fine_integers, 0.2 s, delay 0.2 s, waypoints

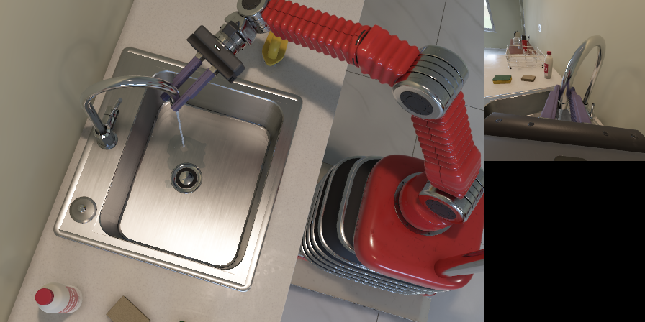R 709 32 1149, 47 84 -27, 88 -48 0, 23. Camera 488 439 2299, 3 -27 -96, -96 -28 5
70919,3164,114860,-18111,-10721,-13828,2278

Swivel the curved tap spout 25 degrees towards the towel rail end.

71086,2924,114779,-18171,-10720,-14111,4580
